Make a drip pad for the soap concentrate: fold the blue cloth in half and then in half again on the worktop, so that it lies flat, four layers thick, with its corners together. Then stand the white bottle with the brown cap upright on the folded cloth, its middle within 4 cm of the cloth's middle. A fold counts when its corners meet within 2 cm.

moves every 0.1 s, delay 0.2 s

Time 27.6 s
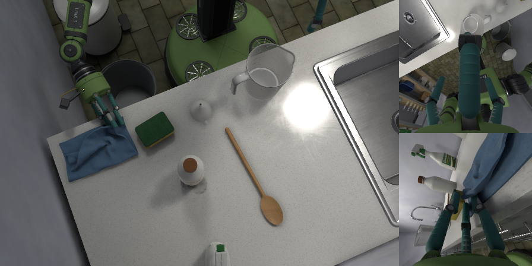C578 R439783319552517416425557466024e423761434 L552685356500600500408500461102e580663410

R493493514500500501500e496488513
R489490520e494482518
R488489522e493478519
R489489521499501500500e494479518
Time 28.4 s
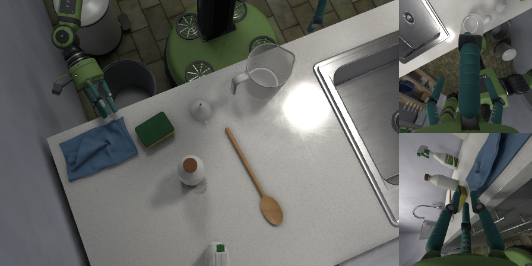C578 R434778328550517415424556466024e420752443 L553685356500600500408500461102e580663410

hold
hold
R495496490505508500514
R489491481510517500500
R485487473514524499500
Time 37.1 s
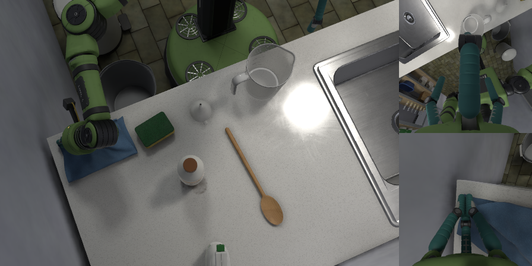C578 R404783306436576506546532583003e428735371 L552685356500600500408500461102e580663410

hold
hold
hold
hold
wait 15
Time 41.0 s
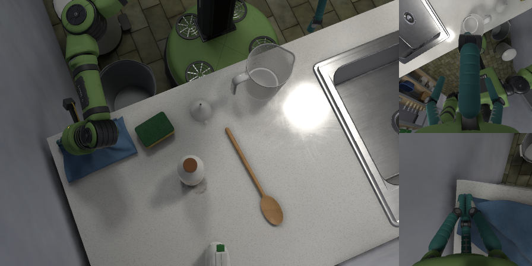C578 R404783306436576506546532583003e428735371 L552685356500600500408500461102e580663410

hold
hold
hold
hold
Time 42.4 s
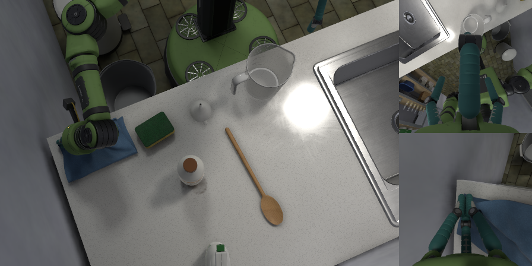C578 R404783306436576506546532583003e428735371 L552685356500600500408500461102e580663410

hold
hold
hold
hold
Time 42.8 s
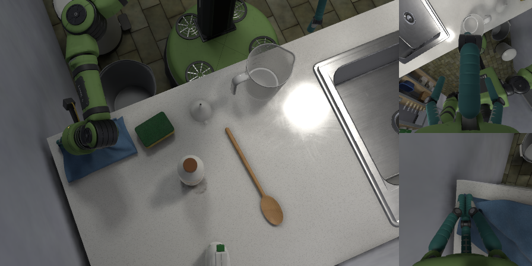C578 R404783306436576506546532583003e428735371 L552685356500600500408500461102e580663410

hold
hold
hold
hold
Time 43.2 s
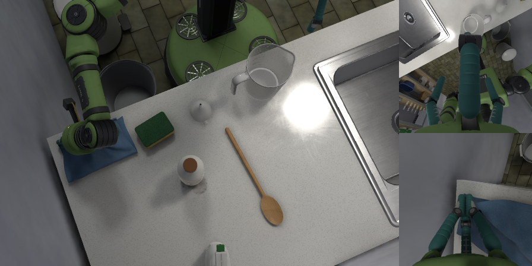C578 R404783306436576506546532583003e428735371 L552685356500600500408500461102e580663410

hold
hold
hold
hold
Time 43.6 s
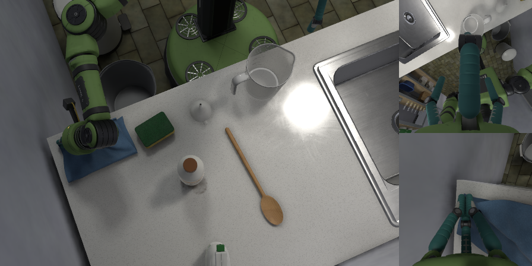C578 R404783306436576506546532583003e428735371 L552685356500600500408500461102e580663410

hold
hold
hold
hold
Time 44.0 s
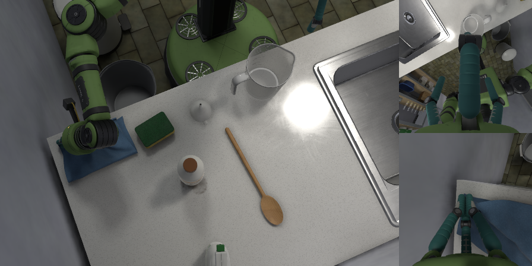C578 R404783306436576506546532583003e428735371 L552685356500600500408500461102e580663410

hold
hold
hold
hold
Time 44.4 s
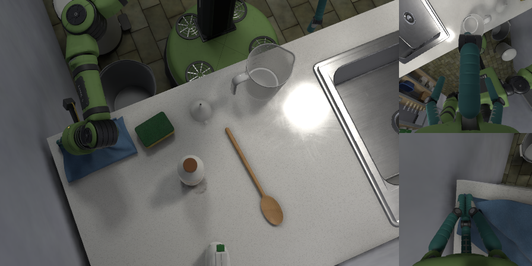C578 R404783306436576506546532583003e428735371 L552685356500600500408500461102e580663410

hold
hold
hold
hold
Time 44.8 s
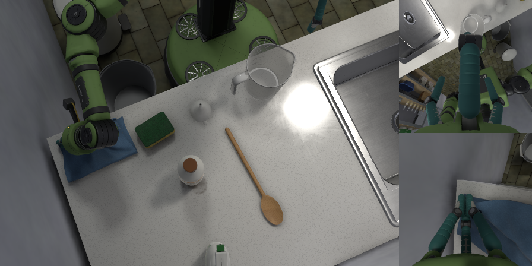C578 R404783306436576506546532583003e428735371 L552685356500600500408500461102e580663410

hold
hold
hold
hold
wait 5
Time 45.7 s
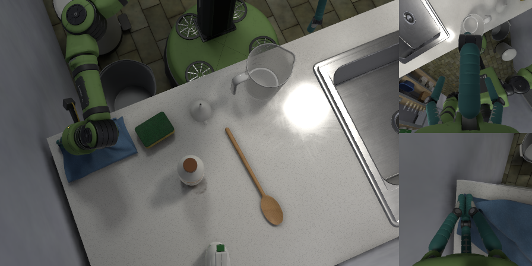C578 R404783306436576506546532583003e428735371 L552685356500600500408500461102e580663410

hold
hold
hold
hold
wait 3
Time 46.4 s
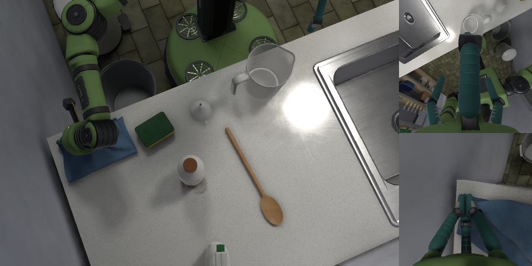C578 R404783306436576506546532583003e428735371 L552685356500600500408500461102e580663410

hold
hold
hold
R500500500500500500515
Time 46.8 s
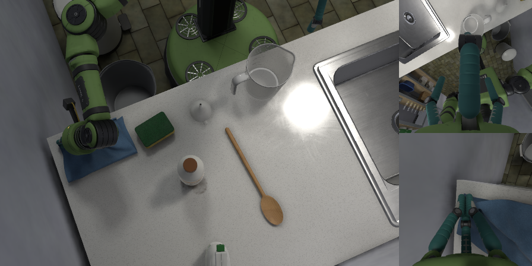C578 R404783306436576506546532583003e428735371 L552685356500600500408500461102e580663410

hold
hold
hold
hold
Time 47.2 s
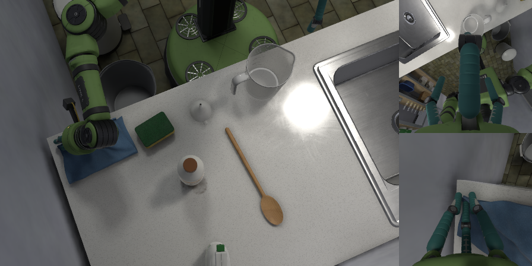C578 R404783306436576506546532582018e428735371 L553685356500600500408500461102e580663410

hold
R500490500500500499500
R501480501499500498500
R504474505494499493500
R509476512488497487500
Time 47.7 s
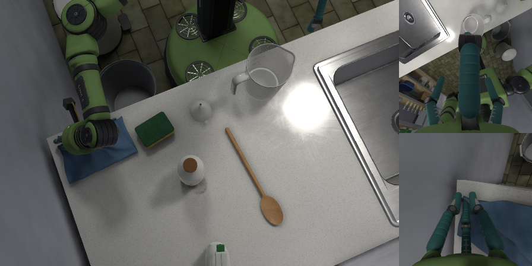C578 R404782306436577506546532583019e428734371 L552685356500600500408500461102e580663410

R515482520481494479500
R522488527477493472500e463423566
R528492531473492467500e471416578
R532496534471492463500e482425583
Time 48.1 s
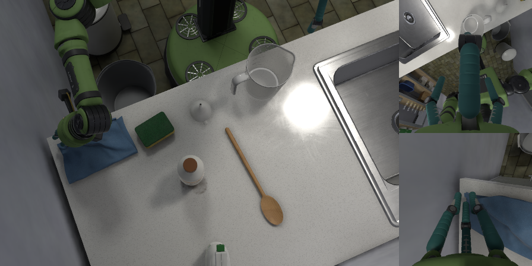C578 R406775309448585492548537580019e417719384 L553686355500600500408500461102e580663410

R534500534470492461500e489447585
R535503531470492460500
R534504526470492461500
R531504521471493463500
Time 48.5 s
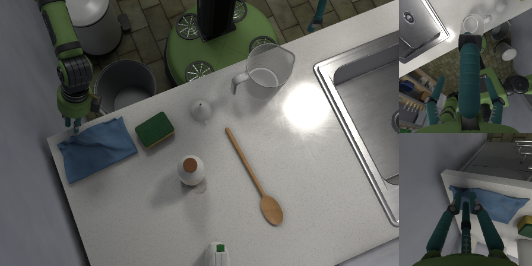C578 R416774319484590460555541573019e412699410 L553685356500600500408500461102e580663410

R525503516474494469500
R520503512479496476500
R515503507486497484500
R509502504
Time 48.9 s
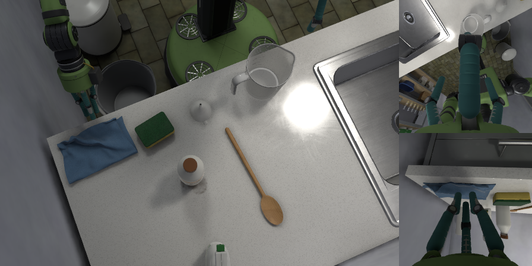C578 R426775326521573435565539565019e411707429 L552685356500600500408500461102e580663410

hold
hold
R500500500
hold
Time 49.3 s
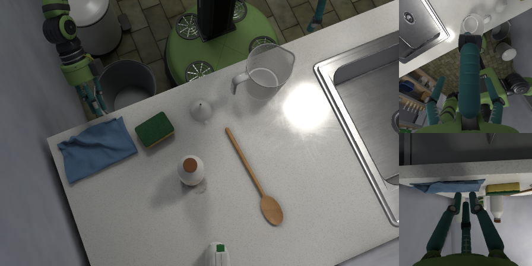C578 R429775328530564429568538563019e411714433 L552685356500600500408500461102e580663410

R501500499502499504512
R502500497507496514500e500473481
R505500495512493525500e502457466
R508500493517491534500e505453454
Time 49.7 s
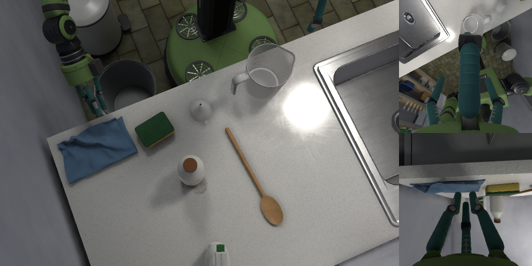C578 R429775328528567431566539564031e411711432 L552685356500600500408500461102e580663410

R510501491520490539500
R509501490521490542500
R506502489521490544500
R505503489520490545500
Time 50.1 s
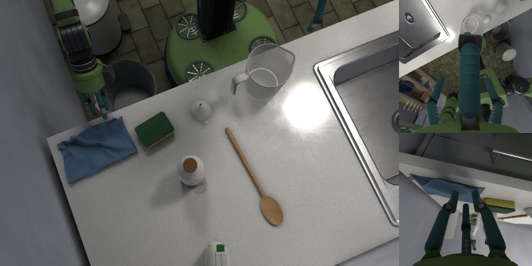C578 R432776326504586449540545580031e412699416 L553685356500600500408500461102e580663410

R505504489520490544500
R506504491518491539500
R505505492515493532500
R503510495511495523500
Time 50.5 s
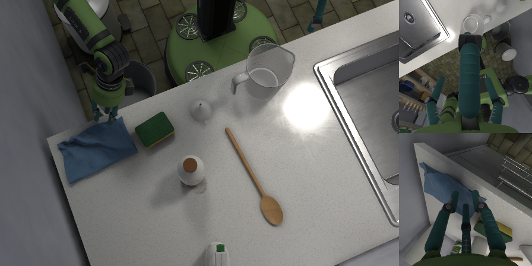C578 R434777322466588467509538592031e414708395 L552685356500600500408500461102e579663410

R502514498507497514500
R501515500
R500513500
R500508500
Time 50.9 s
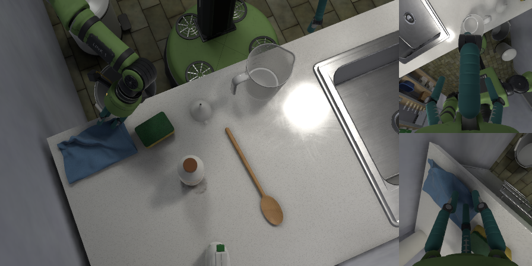C578 R435781321449582474498529596031e417719386 L552685355500600500408500461102e579663410

hold
hold
hold
R501502501500500500470
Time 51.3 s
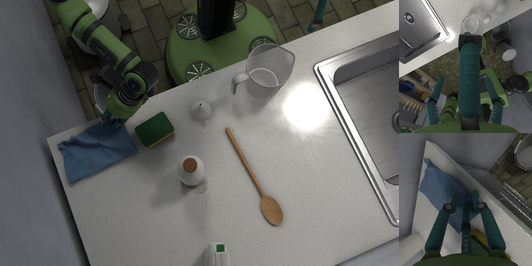C578 R435783321449582474498529596031e417720385 L553685355500600500408500461102e579663410

R502503502
R503504502
R503504502
hold
hold
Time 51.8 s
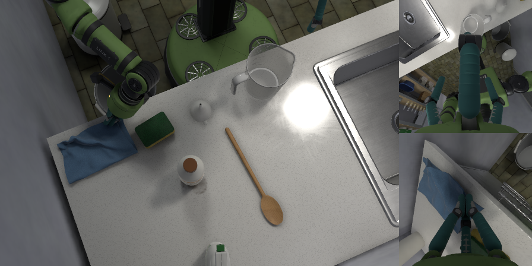C578 R435783321449582474498529596003e417720385 L552685356500600500408500461102e579663410

hold
hold
R502494500501501500500
R504487500501502500500
R507484501501505500500
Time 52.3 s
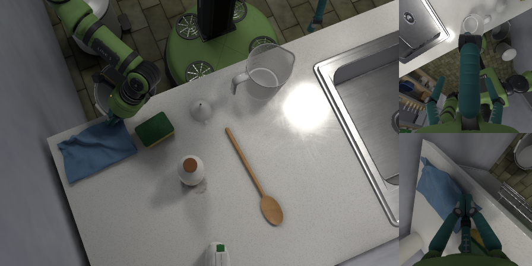C578 R436784322449582474498529596003e417720385 L552685356500600500408500461102e579663410

R508485503500507501500
R507490503500506501500
hold
R502498500500502500500
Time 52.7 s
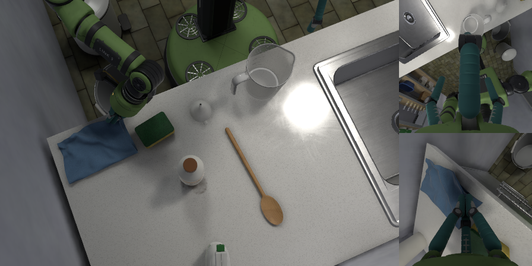C578 R438779322447582478504528596003e418722383 L553685356500600500408500461102e579663410

hold
hold
R500500500
R501502501500502500500
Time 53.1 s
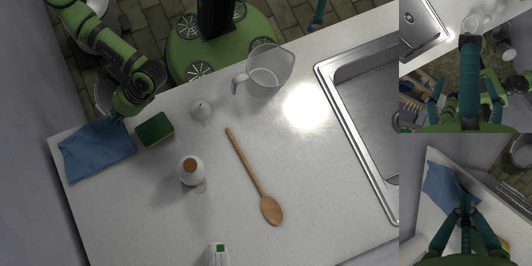C578 R439779322447582479505528596003e419723382 L552685356500600500408500461102e579663410

R504506504500505500500
R505510505500506500500
R504513505500505500500
R502512503
hold
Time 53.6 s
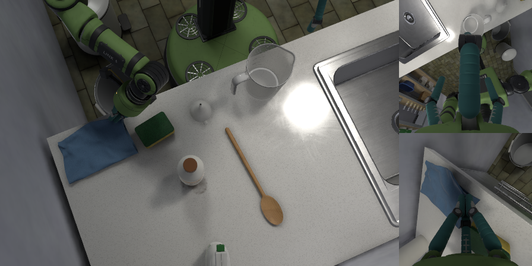C578 R440781323446582481510528595003e420725381 L552685355500600500408500461102e579663410

hold
hold
hold
R500500500500500500516
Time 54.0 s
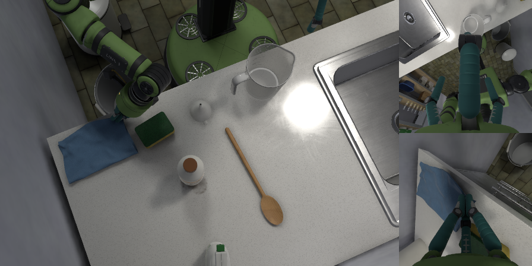C578 R440783324446582482511528595003e420726381 L552685356500600500408500461102e579663410

hold
hold
hold
hold
hold
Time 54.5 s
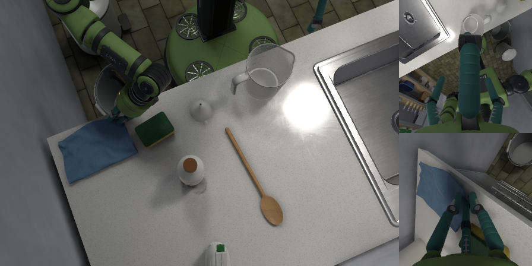C578 R440783324446582482511528595019e420726381 L552685356500600500408500461102e579663410

R500489499499500499500
R499479497498501497500
R495473490495502490500
R492475483491504480500
R487479474486506470500
